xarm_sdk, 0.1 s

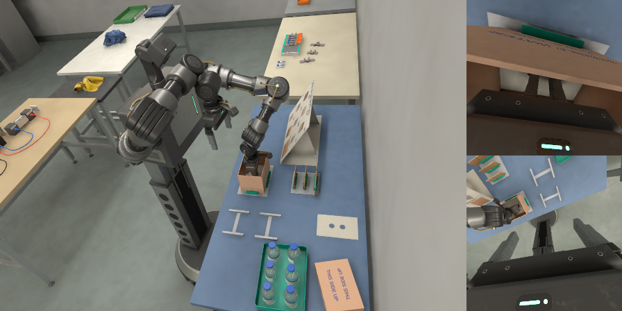R 368 -119 503, 0 0 -100, 0 -100 0, 110. L 350 108 32, 0 0 -100, 17 -99 0, 20. Base. Camera 870 -839 1222, -40 61 -69, 90 40 -17
right.set_servo_cartesian([368.1, -118.7, 503.5, -180.0, 0.0, 0.0])
right.set_gripper_position(850)
left.set_servo_cartesian([350.0, 107.9, 31.8, -180.0, -0.1, 9.7])
left.set_gripper_position(155)
base.move(0.0, 0.0, 0.0)

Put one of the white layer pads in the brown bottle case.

right.set_servo_cartesian([368.0, -118.7, 503.4, -180.0, 0.0, 0.0])
left.set_servo_cartesian([350.2, 107.4, 20.7, -180.1, -0.2, 9.7])
left.set_gripper_position(89)
